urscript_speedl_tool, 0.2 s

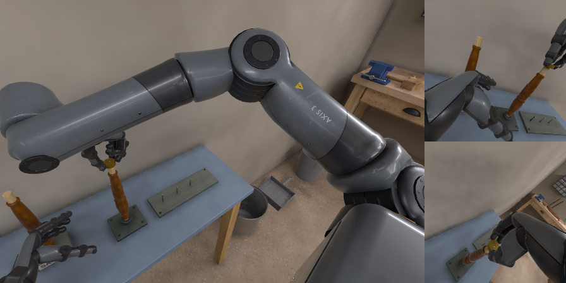R -225 387 380, 0 100 0, 49 0 87, 22, tips 13 26 123, 25 64 124, 6 66 124, -14 43 57. L -278 515 255, 53 51 68, 79 0 -61, 96, tips 17 13 122, 29 -106 123, 6 -107 125, -18 -107 121. Base. Camera 676, 5 63 78, 100 -9 0

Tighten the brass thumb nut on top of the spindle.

speedl(in_tool([-0.003, 0.002, -0.074, -0.01, 0.00, -0.39]), a=5) # right
rq_move(182) # right
set_thumb([0.004, -0.024, 0.001]) # right
set_index([0.001, 0.019, 0.001]) # right
set_middle([0.000, 0.015, -0.001]) # right
set_ring([0.000, 0.000, 0.000]) # right
speedl(in_tool([0.000, 0.000, 0.000, 0.00, 0.00, 0.00]), a=5) # left
rq_move(0) # left
set_thumb([0.000, 0.000, 0.000]) # left
set_index([0.000, 0.000, 0.000]) # left
set_middle([0.000, 0.000, 0.000]) # left
set_ring([0.000, 0.000, 0.000]) # left
set_base([0.000, 0.000, 0.00])
